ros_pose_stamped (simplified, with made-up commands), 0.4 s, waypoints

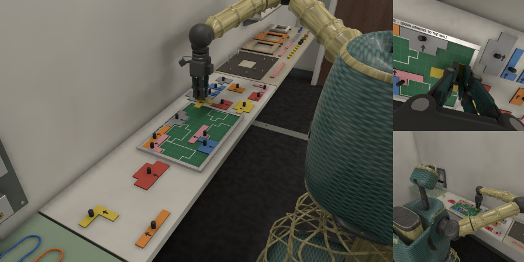R 629 -185 85, 0 0 -100, -12 -99 0, 12. Camera 241 836 657, 30 -76 -57, -93 -37 1
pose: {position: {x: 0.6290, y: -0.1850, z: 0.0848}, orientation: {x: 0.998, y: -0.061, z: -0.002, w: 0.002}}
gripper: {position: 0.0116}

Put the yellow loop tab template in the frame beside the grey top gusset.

pose: {position: {x: 0.6463, y: -0.1317, z: 0.0698}, orientation: {x: 0.998, y: -0.061, z: 0.001, w: 0.000}}
gripper: {position: 0.0068}
